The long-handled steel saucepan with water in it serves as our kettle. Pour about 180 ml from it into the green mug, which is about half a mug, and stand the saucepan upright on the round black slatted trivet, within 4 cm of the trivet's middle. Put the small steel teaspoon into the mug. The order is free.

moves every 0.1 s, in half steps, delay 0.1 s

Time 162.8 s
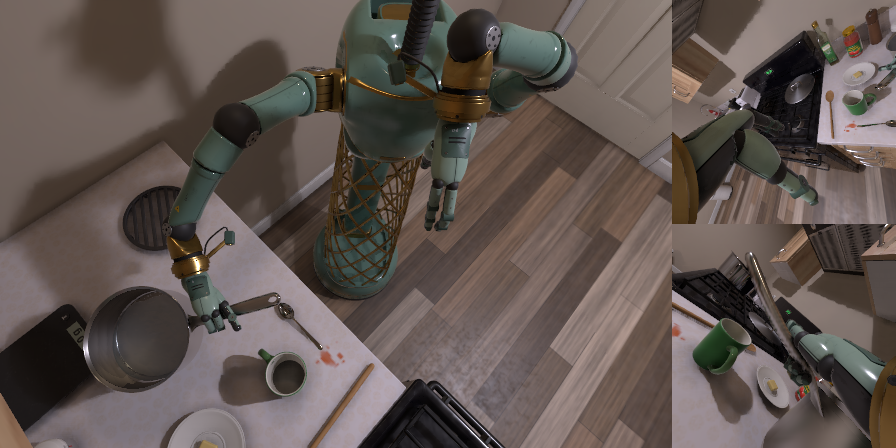C564 R455684283516588456529453416000t549586563i518534562m505531559e469621353 L539615317500600500500500600081t513510603i518411604m503411605e586597364

hold
hold
hold
hold
hold
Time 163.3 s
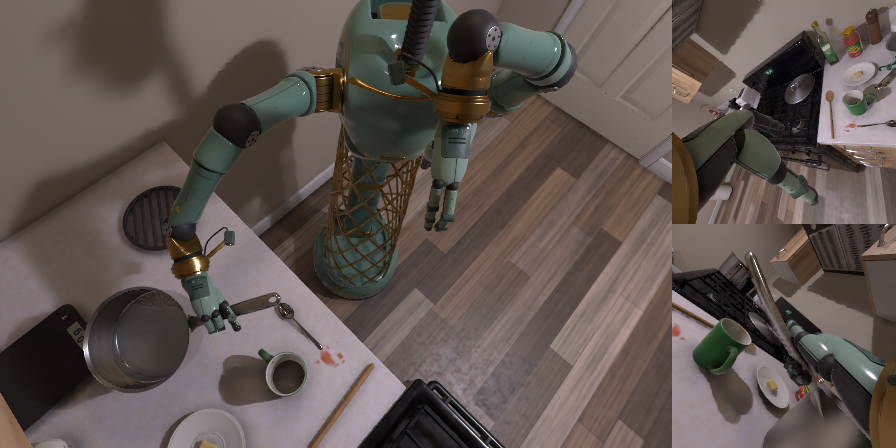C564 R455684283516588456529453416000t549586563i518534562m505531559e469621353 L539615317500600500500500600081t513510603i518411604m503411605e586597364

hold
hold
R509490510500498509500 L519506506
R512486516504496511500 L535512505
R520478524508492512500e506486501 L558516506
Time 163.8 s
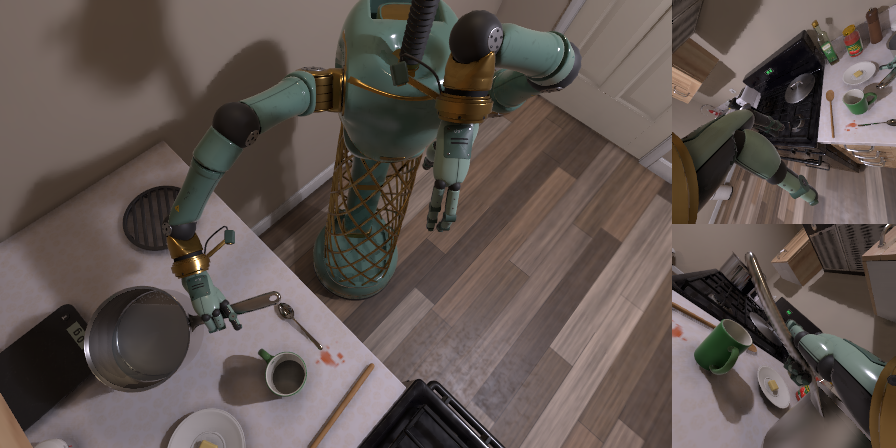C564 R456683284516589458530455416000t549586563i518534562m505531559e469620353 L542616317500600500500500600081t513510603i518411604m503411605e590596364

R527472532511490514500 L576522505
R535468540515486515500 L587524506
R537468545519484517500 L592526506
R536466547519484517500 L590526505
R534466546519484517500 L588526504
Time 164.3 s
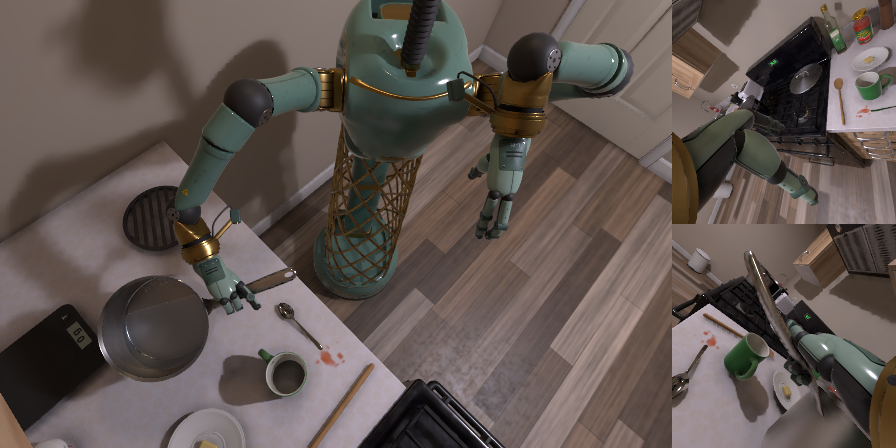C564 R465677294514595473544470415000t550585563i518534562m505531559e476609356 L564622317500600500500500600081t513510603i518411604m503411605e612601365

R533468543519484517500 L586526503
R534468541519484517500 L586528503
R534468541517484516500 L584526502
R534468541517484516500i501500494m500502491 L580522503
R536468542517484516500 L561518505
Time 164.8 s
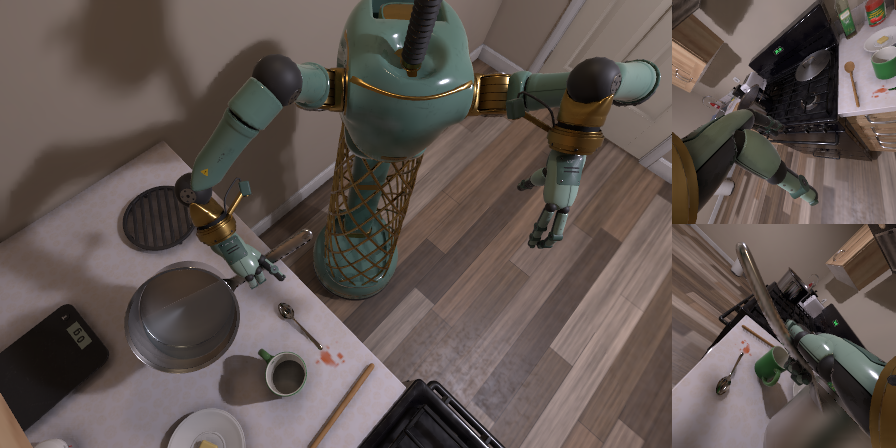C564 R472670304509599491557487419000t550585563i518534562m504532560e485603358 L585629317500600500500500600081t513510603i518411604m503411605e627608369

R534470541515484515500 L540512504
R531474533515486515500i500500494 L520504504
R531478525513490515500
R529484513511492514500i500500494 L500500504
R530492502507494514500
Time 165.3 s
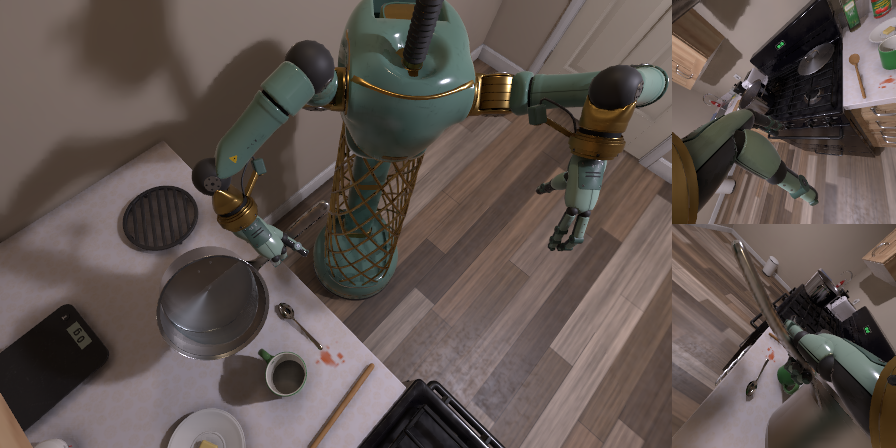C564 R481665313501600508567505426000t551584564i518533560m504533559e496599361 L592631317500600500500500600081t513510603i518411604m503411605e632612372

R531498490505496513500
R530500483502498514500i500500494
R525500483500500515500
R518498488496500514500
R513498495496500509500i501500494
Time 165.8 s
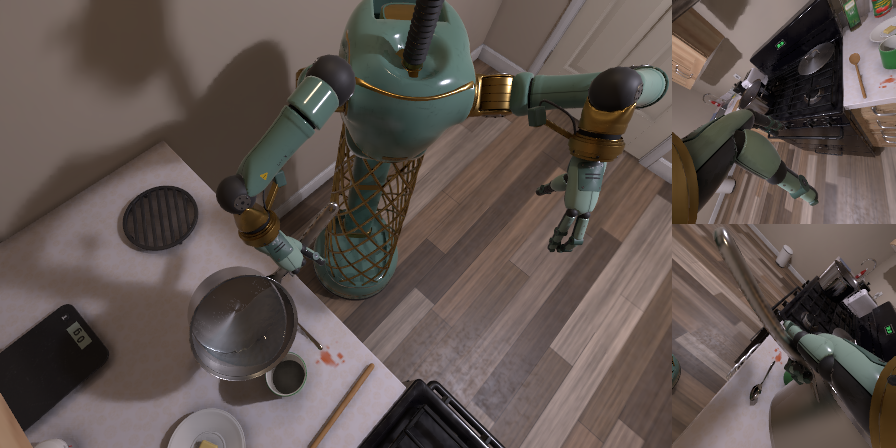C564 R488666309492598517568517429000t552583565i518532559m504533559e504602358 L592631316500600500500500600081t513510603i518411604m503411605e632612372

R510496498495500506500
hold
R502494501492500508500
hold
hold
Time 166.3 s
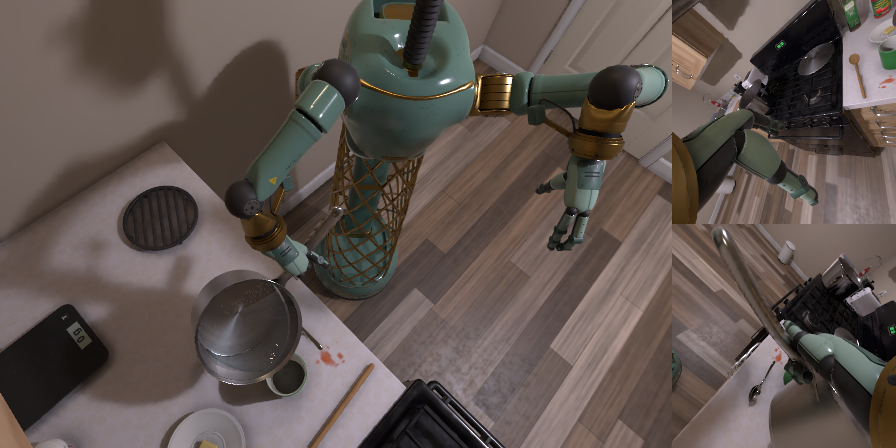C564 R489667308490598517568519429000t552583565i518531559m504533559e506603357 L592631317500600500500500600081t513510603i518411604m503411605e632612372

Ri500501494
R503492503491500505500
L504500506
L505500509
hold
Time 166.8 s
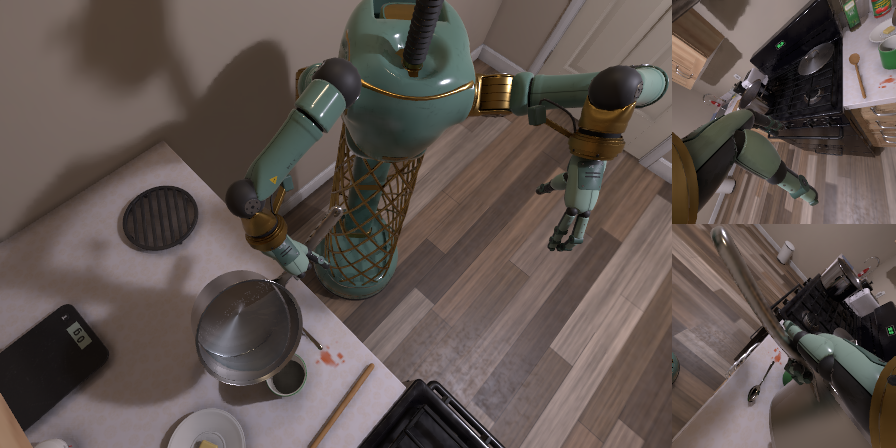C564 R489667308490598516568518429000t552583565i518531559m504533559e506602357 L592631317500600500500500600081t513510603i518411604m503411605e632612372

hold
hold
hold
L502500505
hold
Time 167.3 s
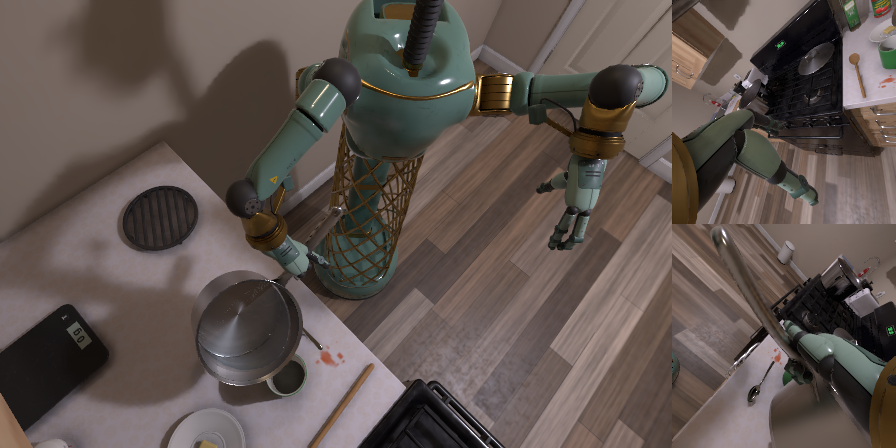C564 R489667308490598516568518429000t552583565i518531559m504533559e506603357 L592631317500600500500500600081t513510603i518411604m503411605e633612372

hold
hold
hold
hold
hold
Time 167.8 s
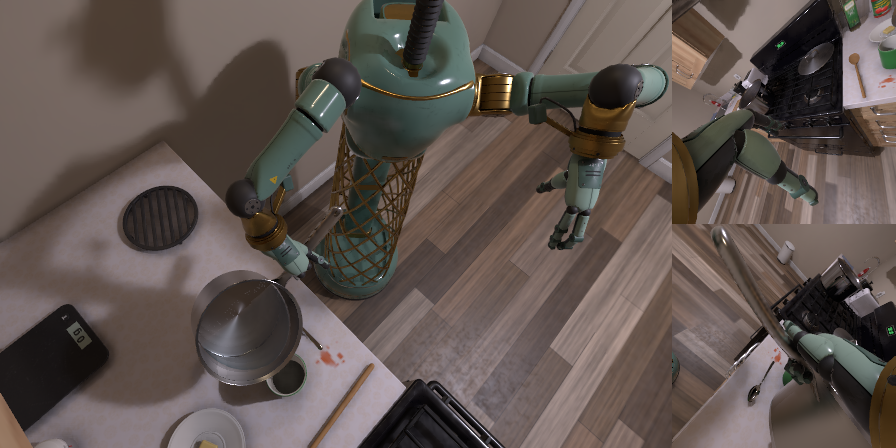C564 R489667308490598516568518429000t552583565i518531559m504533559e506602357 L592631318500600500500500600081t513510603i518411604m503411605e633612372

hold
hold
hold
hold
hold
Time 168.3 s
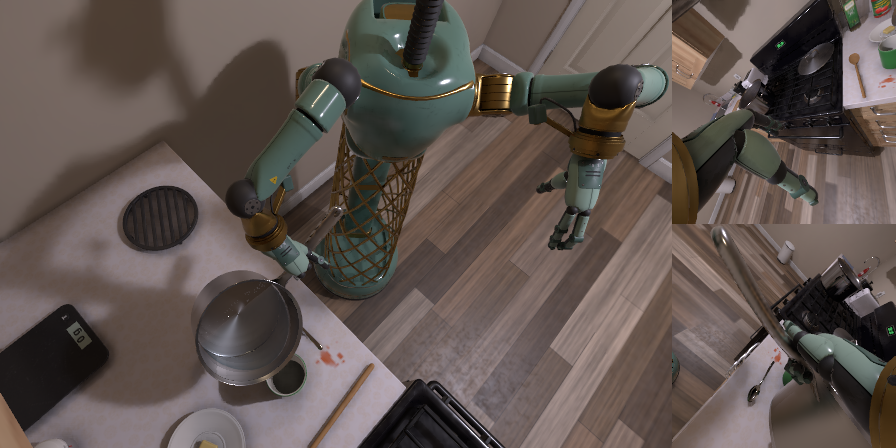C564 R489667308490598516568518429000t552583565i518531559m504533559e506602357 L592631317500600500500500600081t513510603i518411604m503411605e633612372

hold
hold
hold
hold
R501490503494502508500
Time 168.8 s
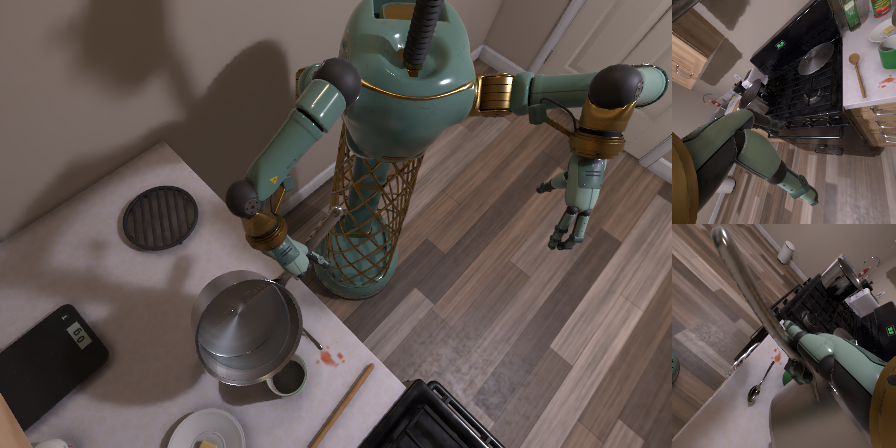C564 R489667308490598516568518429000t552583565i518531559m504533559e506602357 L592631317500600500500500600081t513510603i518411604m503411605e633612372

R502486501495502511500
R503484499495502515500e503502493
R503484499496502518500e503502493
R503488499496504518500e508506492
R503492499496504518500e509508491
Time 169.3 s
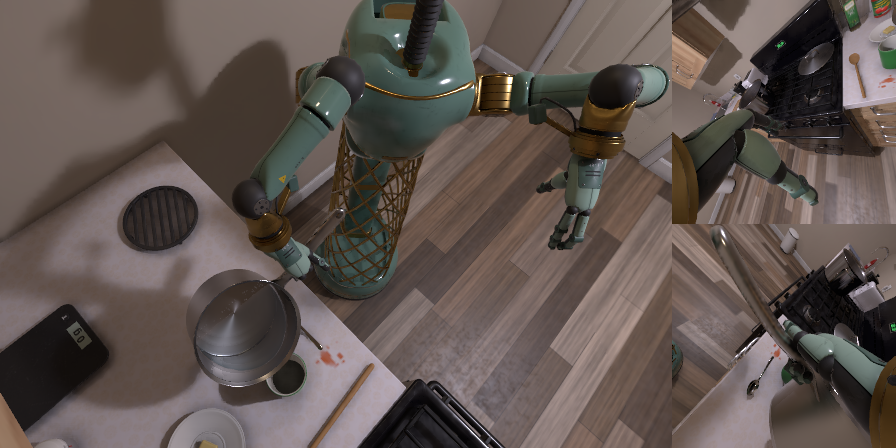C564 R489665307482597519564526428000t552583565i518531559m504533558e508602358 L592631317500600500500500600081t513510603i518411604m503411605e633612372

R503494499496504518500e509508489
R503494499496502518500
R503496499494502519500
R503496499495504517500i501501494e505508489
R503496499495504515500
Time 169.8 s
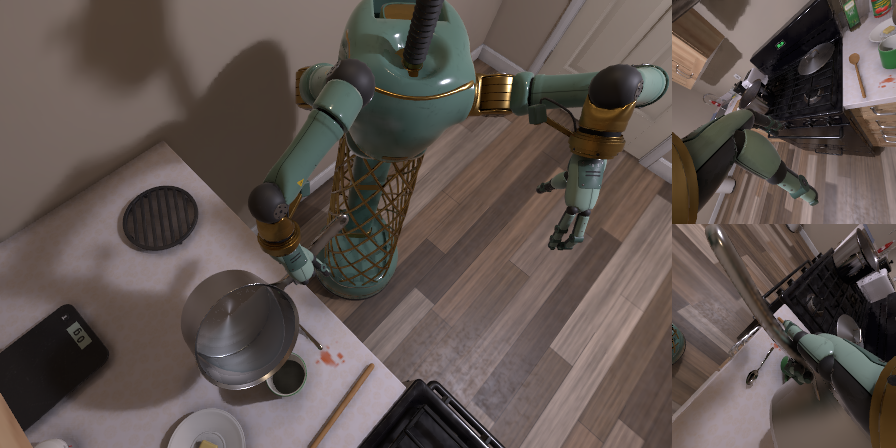C564 R488666306472594521559534427000t552583565i518531558m504534558e512603358 L592631317500600500500500600081t513510603i518411604m503411605e633612372

R502494501496502514500
hold
Ri501501494
R501494503493500506500i501501493
hold
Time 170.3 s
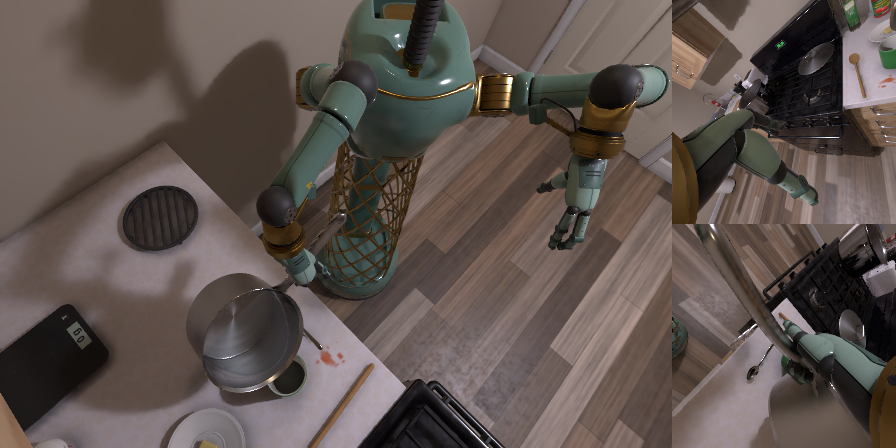C564 R488666305468592523557538427000t552583565i517529558m503533559e512604358 L592631317500600500500500600081t513510603i518411604m503411605e633612372

Ri501502493
hold
hold
hold
hold
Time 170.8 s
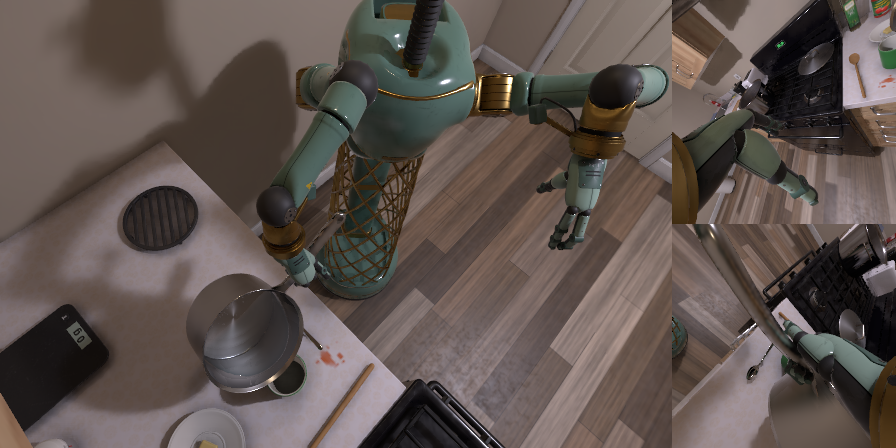C564 R488666305468592523557538427000t552583565i517529557m503533558e513604358 L592631318500600500500500600081t513510603i518411604m503411605e633612372

hold
hold
hold
hold
hold
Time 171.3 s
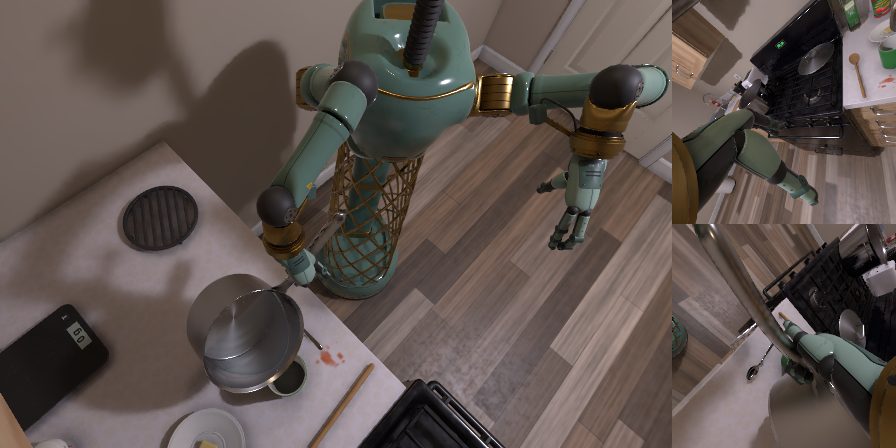C564 R488666305468592523557538427000t552583565i517529557m503533558e513604358 L592631317500600500500500600081t513510603i518411604m503411605e633612372

hold
hold
hold
hold
hold
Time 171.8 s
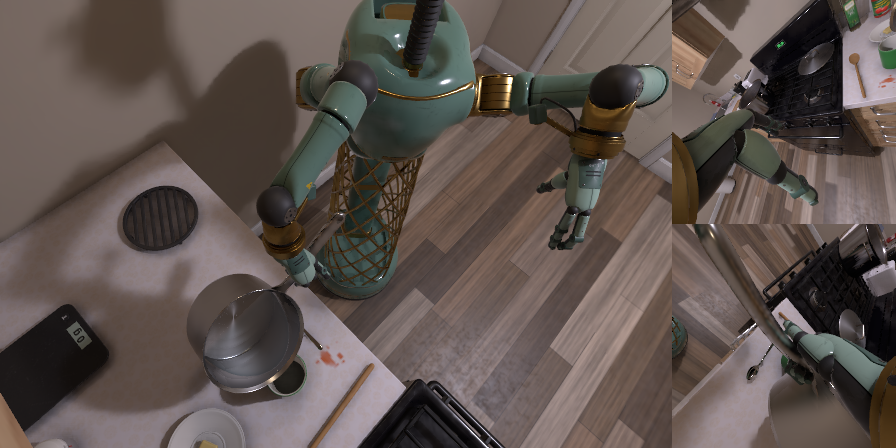C564 R488666305468592523557538427000t552583565i517529557m503533558e513604358 L592631317500600500500500600081t513510603i518411604m503411605e633612372

hold
hold
hold
hold
hold
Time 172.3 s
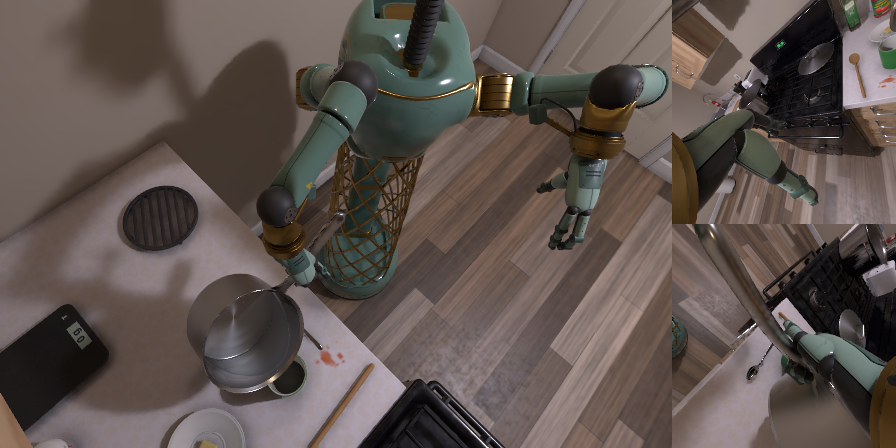C564 R488666305468592523557538427000t552583565i517529557m503533558e513604358 L592631317500600500500500600081t513510603i518411604m503411605e633612372

hold
hold
hold
Re488502492
Re476494496
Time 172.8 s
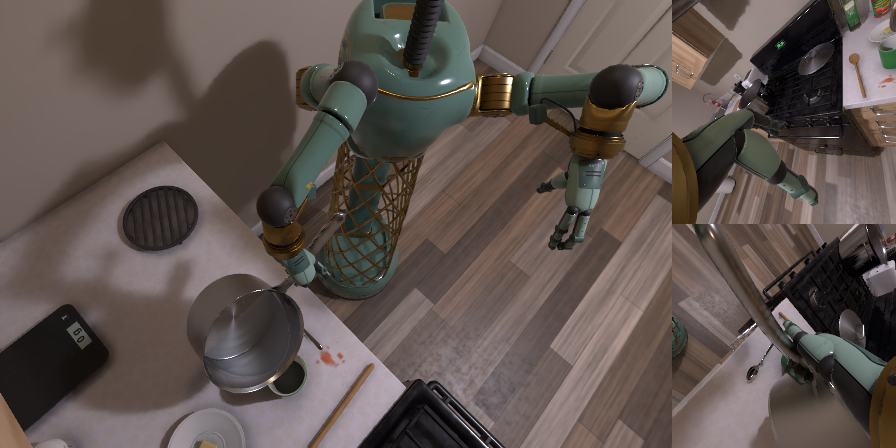C564 R488666305468592523557538427000t552583565i517529557m503533558e513604358 L592631317500600500500500600081t513510603i518411604m503411605e633612372

Re461486500
Re445478506
Re425472511
Re406468515
R500496504493502506500e402462518
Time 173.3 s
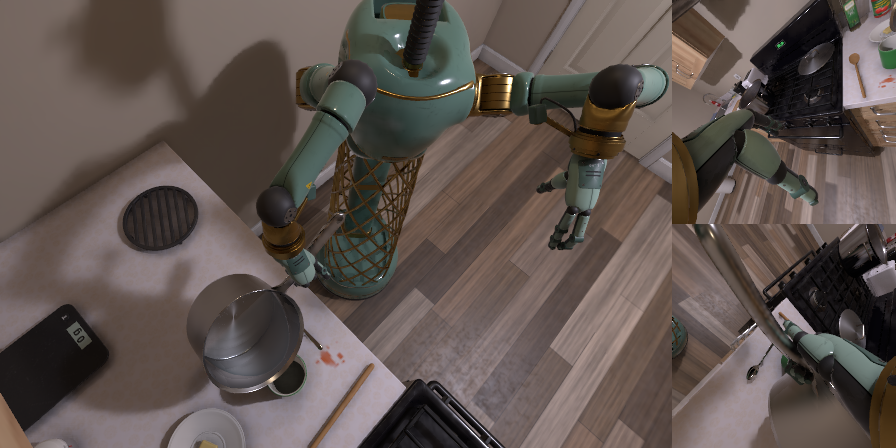C564 R488666305468592523557538427000t552583565i517529557m503533558e512603358 L592631317500600500500500600081t513510603i518411604m503411605e633612372

R500500504490504509500
R503494497481502509500
R501500503486504511500
R503504503489504510500
R504504502489504510500
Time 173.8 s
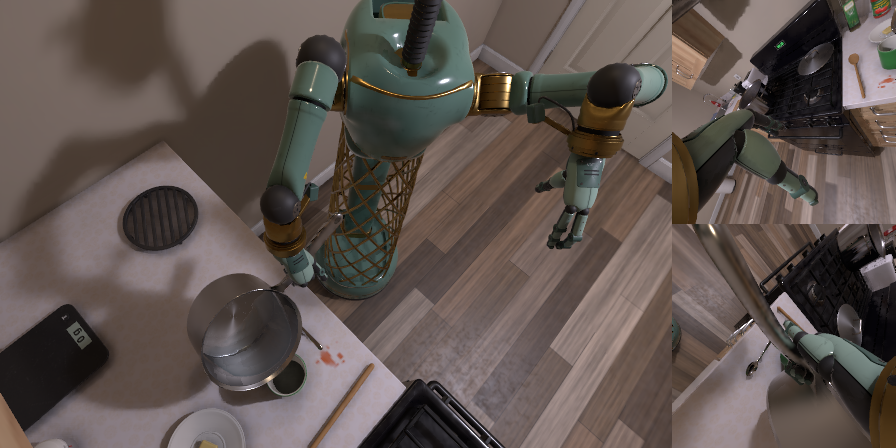C564 R487669306465591521552537423000t551583565i517528557m503533558e502598362 L592631318500600500500500600081t513510603i518411604m503411605e633612372

R505502502491506511500
R504498502495504515500
R507496499501504518500
R511494496503504523500
R511494496503504523500
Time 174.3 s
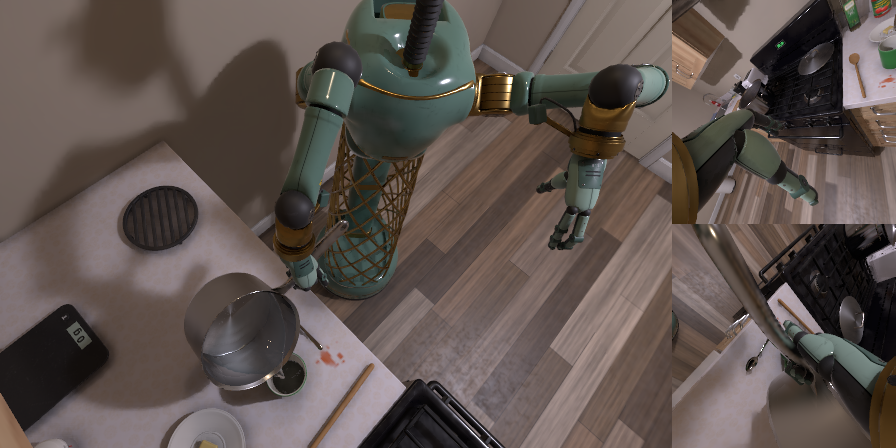C564 R488670305456586525544545422000t551583565i517528557m503533559e509600360 L592631318500600500500500600081t513510603i518411604m503411605e633612372

R511494496500504520500
R507494499498504514500
R504492502497502512500
R501492503496500509500
R501494503496500509500e492508483
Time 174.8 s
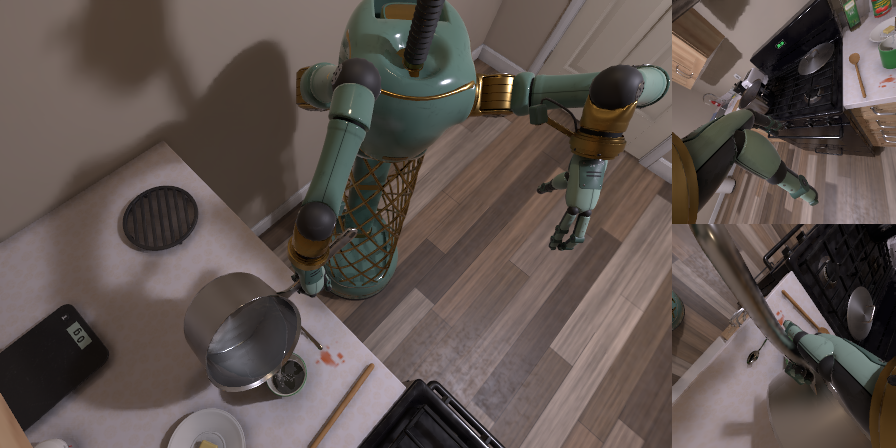C564 R489669304450581529538552423000t551583565i517528557m503533559e513603359 L593631317500600500500500600081t513510603i518411604m503411605e633612372

R502494501496500509500e492510483
R502494501496502509500e503514484
hold
R505494502496500509500
R505494502
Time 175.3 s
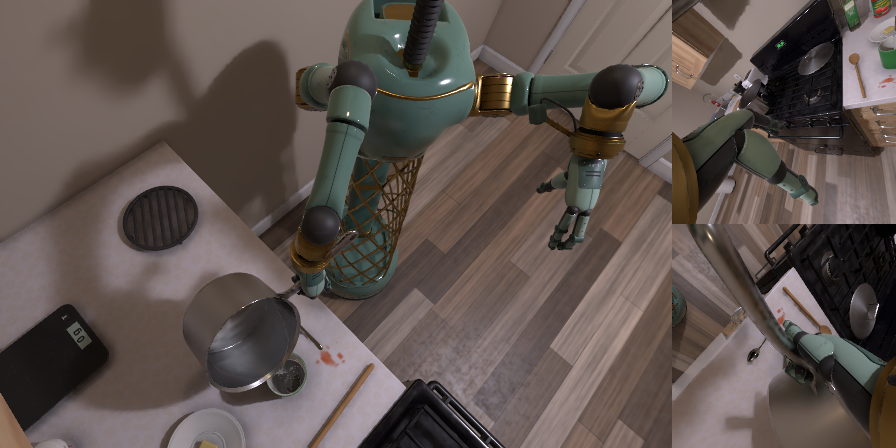C564 R490669303447579531536554424000t552583565i517528557m503533559e513604358 L592631317500600500500500600081t513510603i518411604m503411605e633612372

R503494503497500507500
R503494503
R501494503495500506500
hold
hold
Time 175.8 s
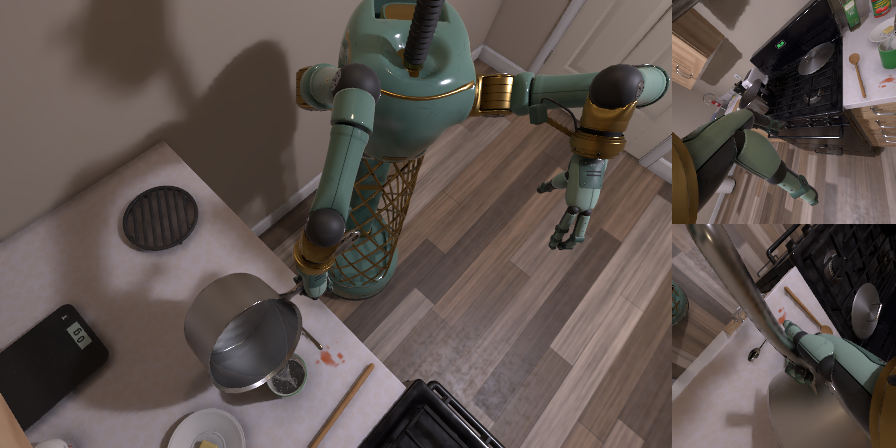C564 R490669303446578532535556425000t552583565i517528557m503533559e513605357 L593631317500600500500500600081t513510603i518411604m503411605e633612372

hold
hold
hold
hold
hold
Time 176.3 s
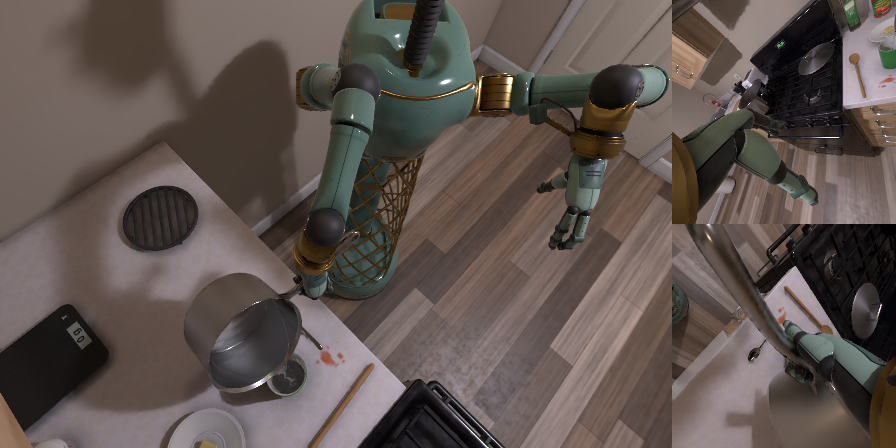C564 R490669303446578532535556425000t552583565i517528557m503533559e513605357 L593631317500600500500500600081t513510603i518411604m503411605e633612372

hold
hold
hold
hold
hold
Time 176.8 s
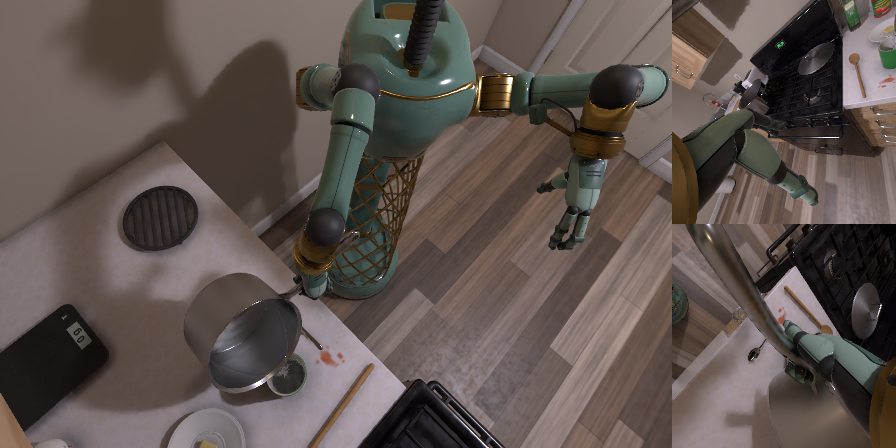C564 R490669303446578532535556425000t552583565i517528557m503533559e513605357 L593631317500600500500500600081t513510603i518411604m503411605e633612372

hold
hold
R497496507491500500500
R490500513483500490500e488490501
R486502518477500483500e480480511
